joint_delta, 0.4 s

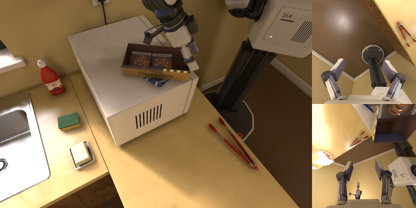R joints 142 28 53 7 -100 65, 580 -410 439, -10 52 -85, -98 -17 1, 60. L joints 155 0 86 0 -69 0, 565 248 400, 0 0 -100, 0 -100 0, 96. Torso joints 774. Camera 1034 -418 844, -54 -12 -84, -27 96 4

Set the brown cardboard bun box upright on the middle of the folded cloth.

R498498497507501502500 L499501499500499500500
